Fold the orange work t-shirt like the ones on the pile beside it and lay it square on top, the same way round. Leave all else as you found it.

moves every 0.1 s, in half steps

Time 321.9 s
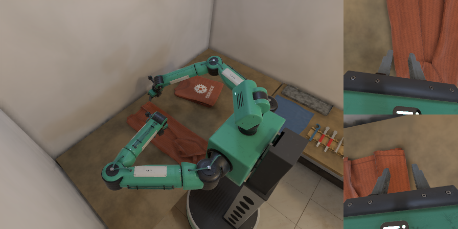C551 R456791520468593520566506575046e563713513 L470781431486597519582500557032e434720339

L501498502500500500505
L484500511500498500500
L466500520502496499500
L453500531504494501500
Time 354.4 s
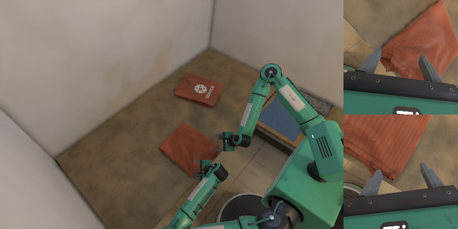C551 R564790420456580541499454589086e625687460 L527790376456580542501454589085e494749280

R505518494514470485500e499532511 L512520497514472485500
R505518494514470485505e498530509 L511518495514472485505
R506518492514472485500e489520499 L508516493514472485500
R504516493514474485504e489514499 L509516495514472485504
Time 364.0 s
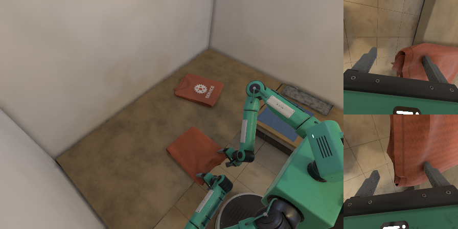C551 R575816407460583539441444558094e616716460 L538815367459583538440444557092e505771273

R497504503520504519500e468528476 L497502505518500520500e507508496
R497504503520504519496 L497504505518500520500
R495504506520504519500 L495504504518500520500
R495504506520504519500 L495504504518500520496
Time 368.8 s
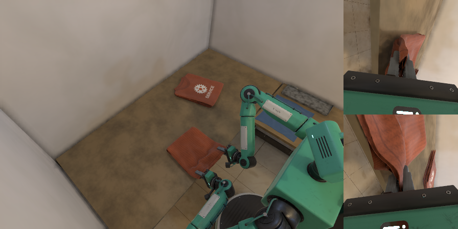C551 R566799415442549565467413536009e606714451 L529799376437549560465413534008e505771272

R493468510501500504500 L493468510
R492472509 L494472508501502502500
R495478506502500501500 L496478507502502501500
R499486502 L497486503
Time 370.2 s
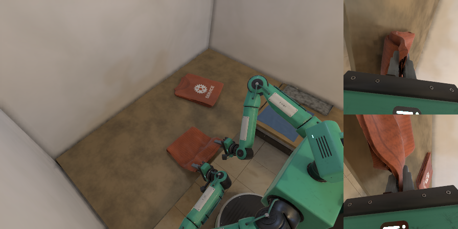C551 R560787421443552563465415539009e613703456 L523787382438552559463415537008e501766276

R481468520492498494500e534456515 L485468519494500493500
R481466520492498494500e532456511 L483466520494500493500
R479464521491498492500 L479464521491500492500
R478462523491498492500 L478462523491498492500
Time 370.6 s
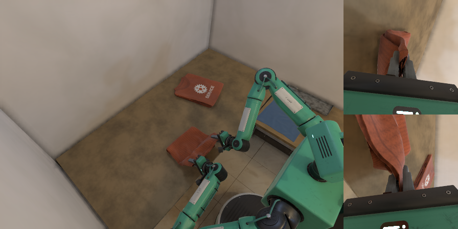C551 R555780426445559559459419543009e620693458 L519780386442559555458419541008e498760280

R478462525491498492500 L476460526491498492500
R476460524491498492500 L476460526491500492500
R474458524491498492500 L476458526491500490500
R474458526489498491500 L474458526491500490500e488464529
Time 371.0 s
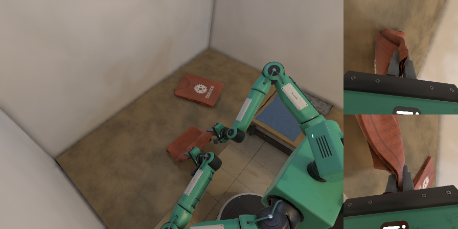C551 R549772431448566554454425548008e628686461 L513772392446567551452426546008e496755286

R475458528489498491500 L472456527491498490500
R471456529489496491500e527470500 L472456527491498490500
R471456529489496491500 L473456529491500490500
R469456530489498491500 L469456530491500490500
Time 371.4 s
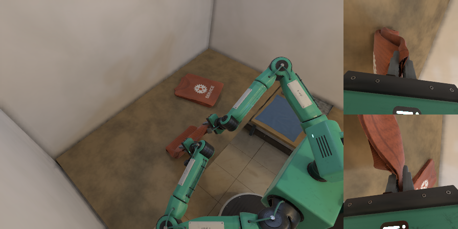C551 R543763437453574547447433553008e634679461 L506763398451574546446433551008e494747292

R468458532491498490500 L468456532488500489500
R466458535490498488500 L464456533488500489500
R466456535488498489500 L464456533490500488500
R468456532489498491500 L466456533491500490500
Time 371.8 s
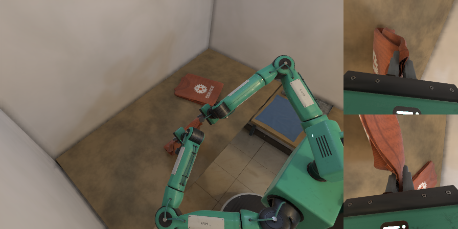C551 R535754445459582540441443557008e636677461 L498754406458582539440443556008e493741300

R470456532489496491500 L470456532489500491500
R471458529489496491500 L471458529489500491500
R475458528491498490500 L472458527491500490500
R478456523491498490500 L478456523491500490500
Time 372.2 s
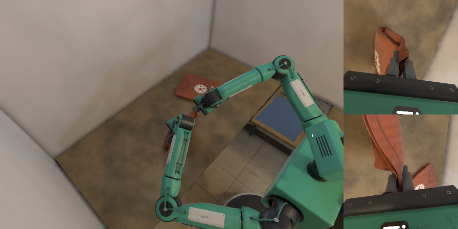C551 R528745452465588533436452560008e635677460 L491745412465588532436452561008e493734309

R480454518490498488500 L481454520491498490500
R484456515490498488500 L484454517491498490500
R487456512491500490500e479496485 L489454514491500490500
R490454509489500491500 L492454509489500491500e506450529
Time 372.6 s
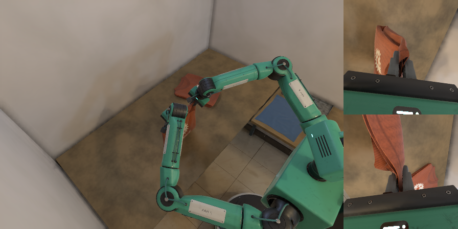C551 R524736455472592526432462562008e632676458 L487736416472593526433462564008e494727318

R493452506489500491500 L493454506489500491500e505438526
R495454506491500490500e483500492 L495452506491500490500e508434521
R495458506493500490500e472502483 L496454507491500490500e510438520
R495460506493500490500 L497458505491500492500e512442519
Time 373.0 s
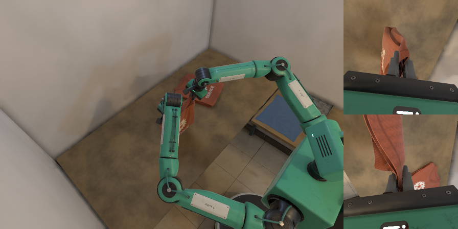C551 R522727456479596519429472564008e628675455 L486727418479596518430472566008e496713322

R497458503491500490500 L499460502493500492500e513446515
R500462500491500492500 L500460500493500492500e513448517
R502470499494500493500 L502466499494500493500e513454517
R502480499 L502478501e509472510
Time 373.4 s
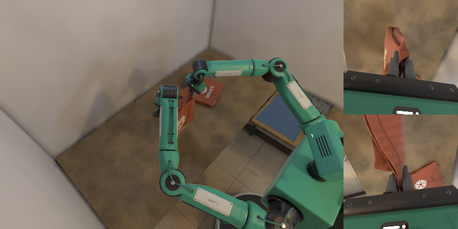C551 R522720457485598514427479566008e624674452 L485719418484598514429479567008e498702324

hold
hold
hold
R504498499
L503498497
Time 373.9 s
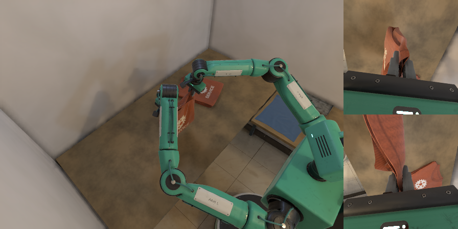C551 R522720457485598514427479566008e624673452 L485719418484598514429479567008e498700324

hold
hold
hold
hold
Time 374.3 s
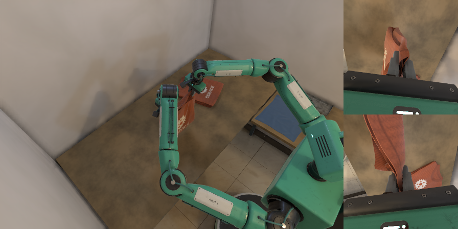C551 R522719457485598514427479566008e624673452 L485719418484598514429479567008e498701324

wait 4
R503498497 L503498497
R505498494 L505498494 B501500500
R505496494 L504498493 B503499500
R504496493 L504496493 B504499499
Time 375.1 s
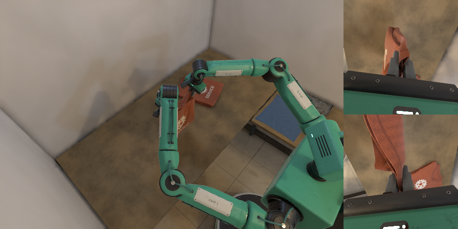C551 R522719457484598514427479566008e624673452 L485719418484598514429479567008e498701324

R504500493 L504498493 B504499499
R507500490 L507498490 B504498499
R508496485 L508496483 B505498499
R508496485 L508496485 B506498499
